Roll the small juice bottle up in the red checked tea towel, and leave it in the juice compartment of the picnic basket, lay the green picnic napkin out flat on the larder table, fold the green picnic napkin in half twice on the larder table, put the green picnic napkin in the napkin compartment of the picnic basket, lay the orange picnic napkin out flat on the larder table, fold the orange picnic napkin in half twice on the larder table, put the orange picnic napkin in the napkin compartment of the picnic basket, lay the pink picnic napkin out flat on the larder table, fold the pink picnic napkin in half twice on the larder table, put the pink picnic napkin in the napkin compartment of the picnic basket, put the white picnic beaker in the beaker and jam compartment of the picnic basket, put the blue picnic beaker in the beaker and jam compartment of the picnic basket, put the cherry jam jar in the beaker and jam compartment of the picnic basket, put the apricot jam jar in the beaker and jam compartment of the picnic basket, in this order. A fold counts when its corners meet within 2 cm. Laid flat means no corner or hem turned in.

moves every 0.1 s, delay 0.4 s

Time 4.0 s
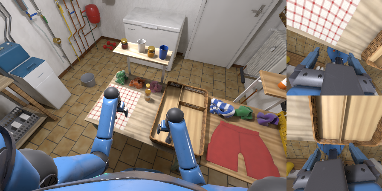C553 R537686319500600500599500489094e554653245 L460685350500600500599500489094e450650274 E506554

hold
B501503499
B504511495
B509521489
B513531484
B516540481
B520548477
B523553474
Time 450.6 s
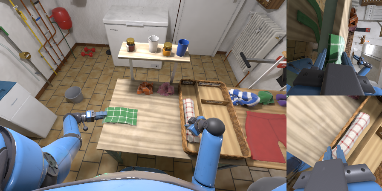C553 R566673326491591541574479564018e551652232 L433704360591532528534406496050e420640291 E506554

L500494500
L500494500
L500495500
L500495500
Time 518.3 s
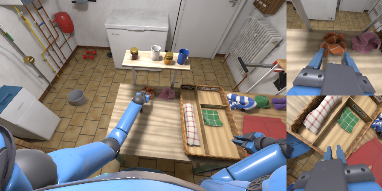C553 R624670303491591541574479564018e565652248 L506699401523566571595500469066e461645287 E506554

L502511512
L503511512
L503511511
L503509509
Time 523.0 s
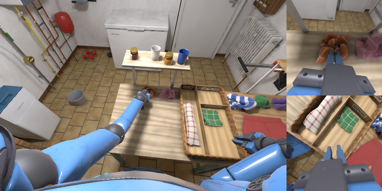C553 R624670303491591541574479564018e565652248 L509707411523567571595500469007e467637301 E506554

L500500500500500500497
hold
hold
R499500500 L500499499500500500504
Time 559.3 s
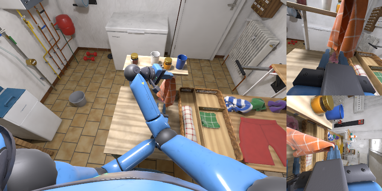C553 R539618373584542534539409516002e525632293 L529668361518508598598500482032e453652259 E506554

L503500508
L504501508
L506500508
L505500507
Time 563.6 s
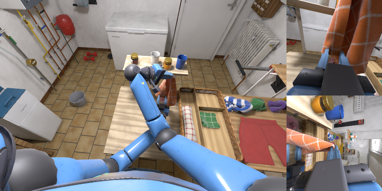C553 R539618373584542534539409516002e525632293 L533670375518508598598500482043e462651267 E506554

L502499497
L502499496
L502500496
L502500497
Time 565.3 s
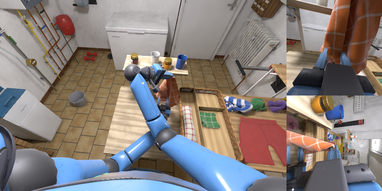C553 R539618373584542534539409516002e525632293 L534669373518508598598500482044e462651266 E506554

L500500499
L499500498
L499499496
L499499494
L499500493
L499499492
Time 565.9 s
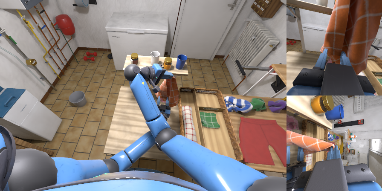C553 R539618373584542534539409516002e525632293 L534670373518508598598500482044e462651266 E506554

L499498492
L499499494
L499499496
L500499498
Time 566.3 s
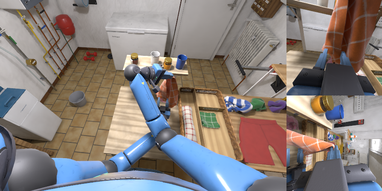C553 R539618373584542534539409516002e525632293 L534669370518508598598500482044e461651265 E506554

L500500499
hold
hold
hold
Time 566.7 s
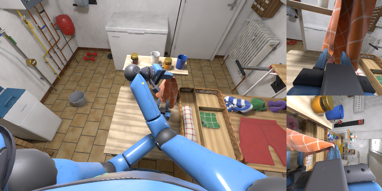C553 R539618373584542534539409516002e525632293 L533669368518508598598500482044e459651263 E506554

hold
hold
hold
hold
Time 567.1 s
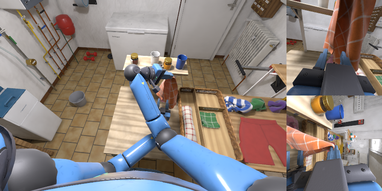C553 R539618373584542534539409516002e525632293 L533669368518508598598500482044e459651263 E506554

hold
hold
hold
hold
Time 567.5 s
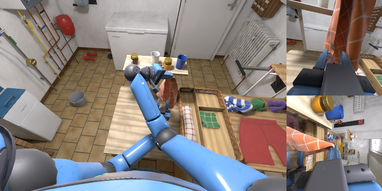C553 R539618373584542534539409516002e525632293 L533669368518508598598500482044e459651263 E506554

hold
hold
hold
hold
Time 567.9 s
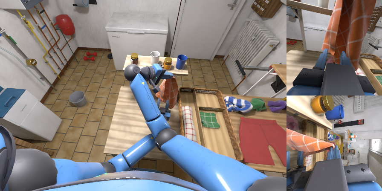C553 R539618373584542534539409516002e525632293 L533669368518508598598500482044e459651263 E506554

hold
hold
hold
hold
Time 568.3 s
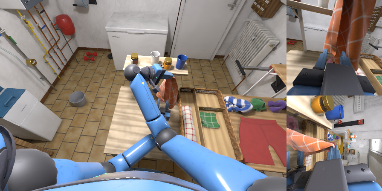C553 R539618373584542534539409516002e525632293 L533669368518508598598500482044e459651263 E506554

hold
hold
hold
hold
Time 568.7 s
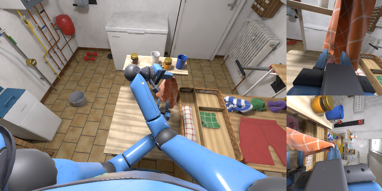C553 R539618373584542534539409516002e525632293 L533669368518508598598500482044e459651263 E506554

hold
hold
hold
hold
hold
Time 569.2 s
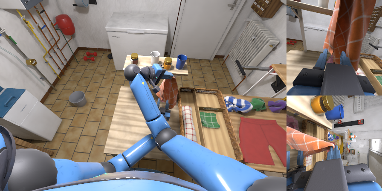C553 R539618373584542534539409516002e525632293 L533669368518508598598500482044e459651263 E506554

hold
hold
hold
hold
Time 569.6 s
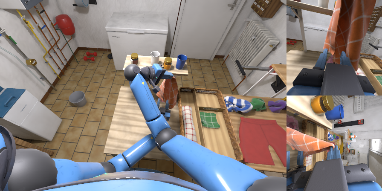C553 R539618373584542534539409516002e525632293 L533669368518508598598500482044e459651263 E506554

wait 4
L500500502
L500500505
L499500508
L499501509
L499501509
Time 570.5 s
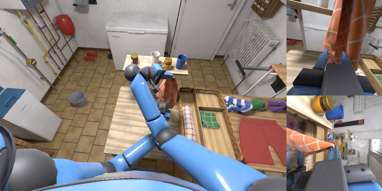C553 R539618373584542534539409516002e525632293 L533669368518508598598500482044e459651264 E506554

L500501509
L500500508
L500500506
hold
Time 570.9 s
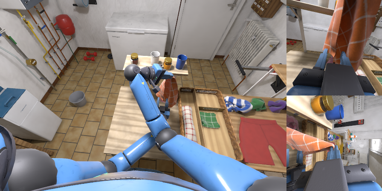C553 R539618373584542534539409516002e525632293 L533669371518508598598500482044e460651265 E506554

L501499501
hold
hold
hold
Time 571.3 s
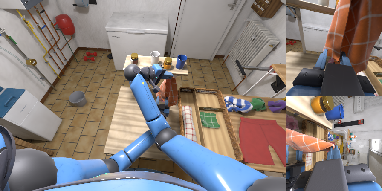C553 R539618373584542534539409516002e525632293 L533670374518508598598500482044e462651267 E506554

hold
hold
hold
hold
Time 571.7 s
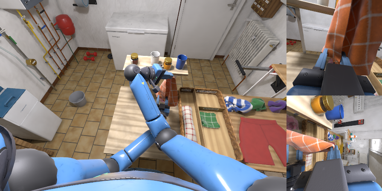C553 R539618373584542534539409516002e525632293 L533670375518508598598500482044e462651267 E506554

hold
L497500498500500500493
L495499496
L495499497
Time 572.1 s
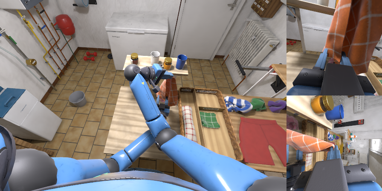C553 R539618373584542534539409516002e525632293 L533670375518508598598500482044e462651267 E506554

L496500499500500500504
L497500500
hold
L500500501
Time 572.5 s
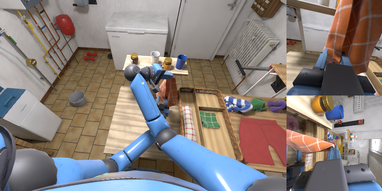C553 R539618373584542534539409516002e525632293 L532669374518508598598500482044e461651266 E506554

L501500502500500500504
L500500501500500500504
hold
hold
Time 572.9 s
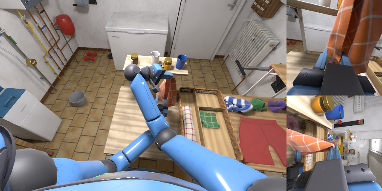C553 R539618373584542534539409516002e525632293 L531670374518508598598500482040e460651265 E506554

L500500500500500500507
hold
hold
hold
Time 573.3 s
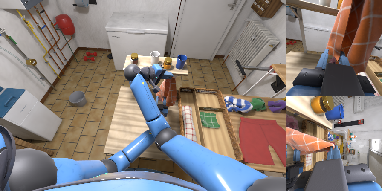C553 R539618373584542534539409516002e525632293 L531670374518508598598500482032e460651266 E506554

hold
hold
hold
hold
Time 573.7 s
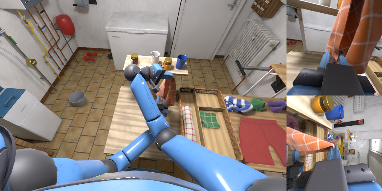C553 R539618373584542534539409516002e525632293 L531670374518508598598500482029e460651266 E506554

L500499500500500500493
L499499500
L498499500
L497500500500500500504
L497500500500500500504
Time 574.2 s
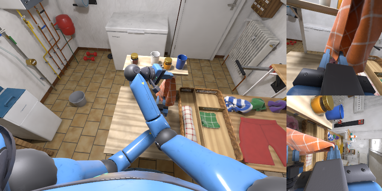C553 R539618373584542534539409516002e525632293 L531670374518508598598500482029e460651266 E506554

L497500500500500500504
L497500501
L497499501
hold
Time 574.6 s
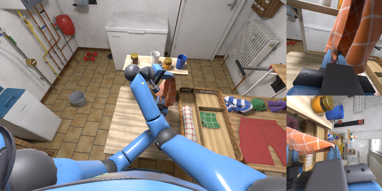C553 R539618373584542534539409516002e525632293 L530670374518508598598500482022e460651266 E506554

hold
L500500499500500500504
hold
L500500500500500500496
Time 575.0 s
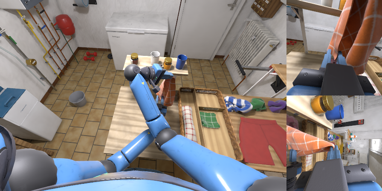C553 R539618373584542534539409516002e525632293 L529669375518508598598500482022e459651265 E506554

hold
L500499500500500500497
hold
hold
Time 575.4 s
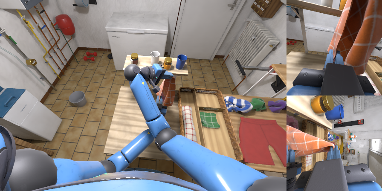C553 R539618373584542534539409516002e525632293 L529670375518508598598500482011e459651265 E506554

hold
hold
L500500500500500500504
hold
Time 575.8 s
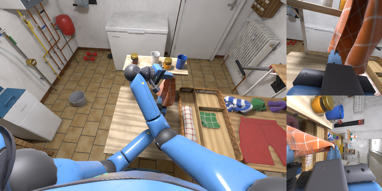C553 R539618373584542534539409516002e525632293 L529669375518508598598500482002e459651265 E506554

hold
hold
hold
hold
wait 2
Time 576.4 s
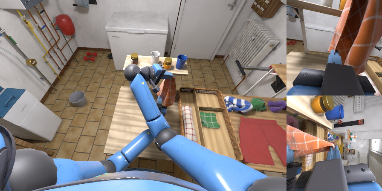C553 R539618373584542534539409516002e525632293 L529670375518508598598500482002e459651265 E506554

hold
hold
hold
hold
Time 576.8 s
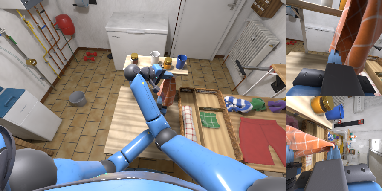C553 R539618373584542534539409516002e525632293 L529670375518508598598500482002e459651265 E506554

hold
hold
hold
hold
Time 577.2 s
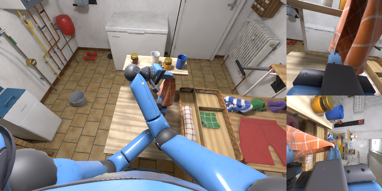C553 R539618373584542534539409516002e525632293 L529670375518508598598500482002e459651265 E506554

hold
hold
hold
hold
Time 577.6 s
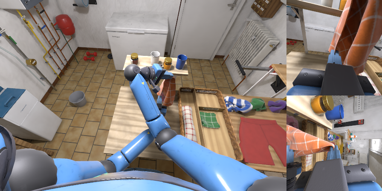C553 R539618373584542534539409516002e525632293 L529670375518508598598500482002e459651265 E506554

hold
hold
L499500500
R500500500 L498500500500500501500
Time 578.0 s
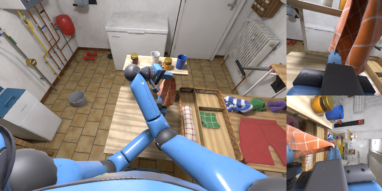C553 R539618373584542534539409516002e525632293 L529670375518508598598500482002e459651265 E506554

R499502501499497501500 L494500501499501503500
R497504501499495502500 L489500502498503505500
R496505502499494502500 L484500503498504507500
R494507503498492503500 L481500503498505509500
R494508503497490504500 L478501504497506511500
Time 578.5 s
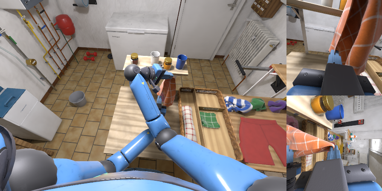C553 R539619374583543535539410517002e525632292 L527670375519509598598502481002e458651265 E506554

R493509503497490504500 L476500505497507511500
R493510503498490504500 L475500505497507511500
R493510503498489504500 L474501505497506512500
R494510503497489504500 L475500504497506512500
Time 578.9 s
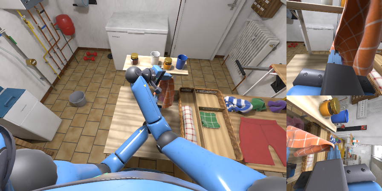C553 R537621375578547542540412523002e526634291 L521670376524515596596512474002e454652262 E506554

R493510503497490504500 L476500504497506512500
R493510503497490504500 L477500504496507512500
R492510504497490504500 L477499504496507512500
R493511504498490504500 L478498504497506512500
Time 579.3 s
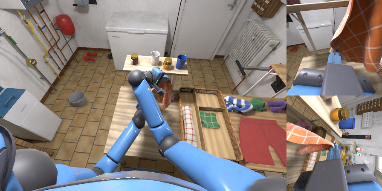C553 R534626376567553552541415533002e528637287 L509670379530524592589527464002e449653258 E506554

R493512504498490504500 L479498505497506512500
R492512503497490504500 L479498505497507512500
R491512504497490504500 L478498504497507511500
R491512504498490504500 L477498505497506512500
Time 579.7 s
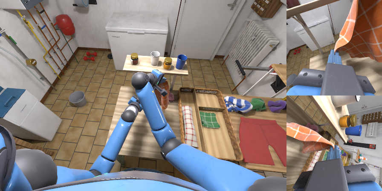C553 R530630378555559559540419543002e531639285 L499670381534535588579540454002e448653256 E506554

R490512503498489504500 L477497505497506512500
R490513503497489504500 L478498504496507512500
R490512504497490504500 L478498504496507512500
R490512503497490504500 L479497505497506511500
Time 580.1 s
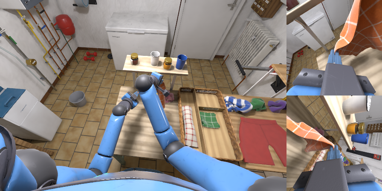C553 R526637380540565565537424553002e534641282 L488669383535546582564552443002e448653258 E506554

R490513502497490503500 L480497504497506511500
R490513502498490503500 L480497504497506511500
R490513502498490504500 L480496504497506511500
R489513503497490504500 L480496504496506512500
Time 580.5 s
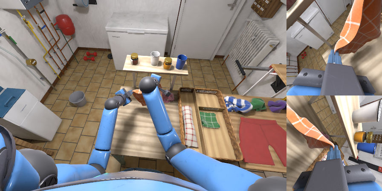C553 R522642382527569567533428561002e536642281 L479668385535555576550558435002e448652262 E506554

R489514504497489504500 L480496504496506512500
R489515504497489504500 L480495505497506512500
R488515503497490504500 L480495505497507512500
R488515503497490504500 L480495504496507512500
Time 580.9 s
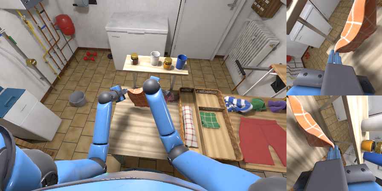C553 R517648383511573567526433569002e539644279 L469666387531565569530562428002e448651270 E506554

R488515503498490504500 L481495504496506511500
R488514503498490504500 L482495504497506511500
R489513502498491504500 L484495504497505510500
R491510502498493503500 L487496503498504508500
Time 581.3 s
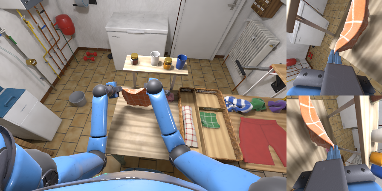C553 R512655385496576564518437576002e540644279 L460664389525574563511562423002e447650278 E506554

R494508502498494502500 L491497503498504506500
R496504501 L494498501499502504500
R498501500500499501500
R499500500500499500500
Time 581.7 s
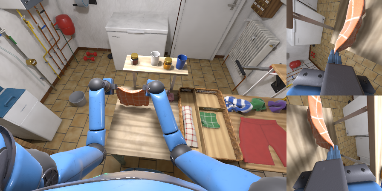C553 R507661386485578561512440579002e541644279 L454663391519579558497560420002e446648283 E506554

hold
hold
L500500500
hold
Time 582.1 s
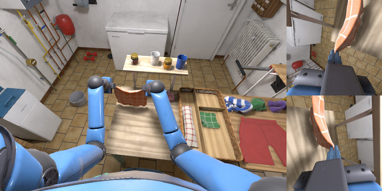C553 R506663386481578559509441580002e542644280 L452662392517580557492559419002e446647285 E506554

hold
hold
hold
hold
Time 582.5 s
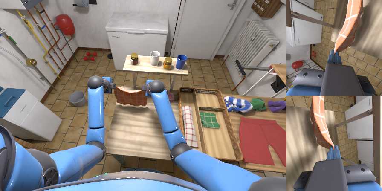C553 R506663387481578559509441580002e542643280 L452662392517580557492559420002e446647285 E506554

hold
hold
hold
hold
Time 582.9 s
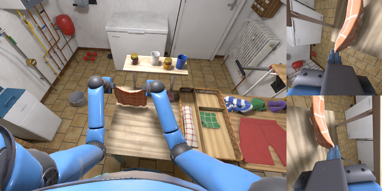C553 R506663387481578559509441580002e542643280 L452662392517580557492559420002e446647285 E506554

hold
hold
hold
hold
R502499501 L501499501
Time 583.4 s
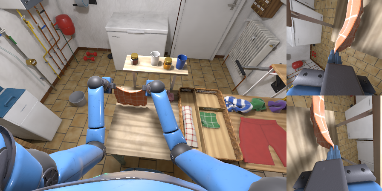C553 R506663387481578559509441580002e542643280 L452662392517580557492559420002e446647285 E506554

R505500503 L504500503499500501500
R507501505499500500500 L506501505
R511501508498500500500 L509502509498500501500
R515502510498500500500 L510503511498499502500
R514506508497500501500 L509506508498499502500
R510509502497500501500 L507509503497499501500
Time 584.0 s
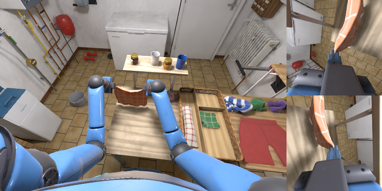C553 R507663387481578559509441581002e542643281 L453662393516581557492558419002e446647287 E506554

R505510494498500500500 L504511495497500501500
R501512488498500500500 L501512488
R499513483 L499513483499500500500
R498513481 L498513481
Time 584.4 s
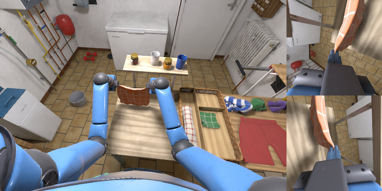C553 R512664391480580556509444582002e543642284 L456664396514583554491556417002e448646290 E506554

R498513482 L498513481
R498514483 L498514482501500500500
R498515483501500500500 L498515484
R499516483 L498516484501500500500
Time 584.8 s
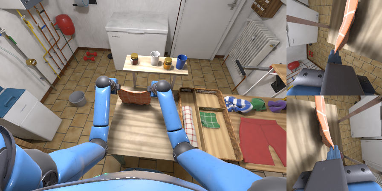C553 R513670385480582554509447584002e545645278 L457670391513585552491553416002e448648284 E506554

R499516483501500499500 L499516484501500500500
R498515483502500499500 L499515483502500500500
R498515483 L498515483
R498515483501500500500 L498516482501500500500
